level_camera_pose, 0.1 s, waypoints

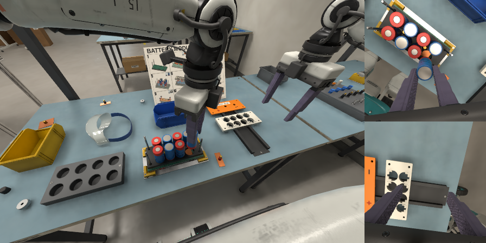R 339 276 340, 0 100 0, 28 0 -96, 92. L 36 281 225, 0 100 0, 48 0 88, 31. Base. Camera 426, 0 71 70, 100 0 0
R585569335500600500528500404092 L509570306500600500548500588031 B500500500

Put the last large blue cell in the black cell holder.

L509573306500600501548499588021
